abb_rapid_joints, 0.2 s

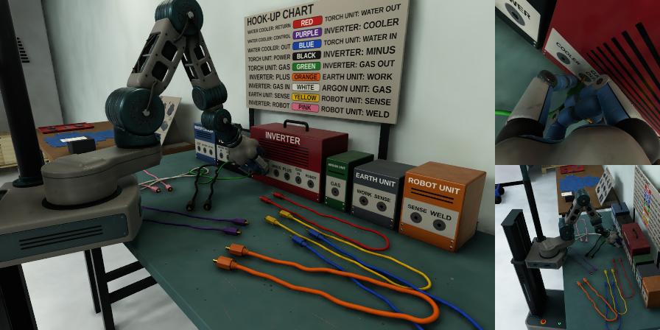R joints -36 18 25 142 2 -29 93, 591 220 60, 64 18 -75, 27 -96 -1, 11, tips 0 -14 157, -14 0 125, 0 16 157, 24 0 95. Torso joints 593. Base. Camera 138 -742 391, 37 88 -28, 92 -39 -2
MoveAbsJ [-36.5,18.0,25.3,142.0,2.0,-28.9,93.5], vmax, fine, tool0;
g_MoveTo 11.4;
Set_thumb [0.0,-14.1,156.8];
Set_index [-14.1,0.0,124.5];
Set_middle [0.0,16.3,157.0];
Set_ring [23.7,0.0,95.4];
Set_torso [593.3];
Set_base [0.0,0.0,0.0];

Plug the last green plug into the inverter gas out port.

MoveAbsJ [-36.3,17.9,25.3,141.7,1.9,-28.6,93.2], vmax, fine, tool0;
g_MoveTo 0.0;
Set_thumb [0.0,-4.1,151.7];
Set_index [-15.2,0.0,122.1];
Set_middle [0.0,3.7,150.8];
Set_ring [23.4,0.0,98.3];
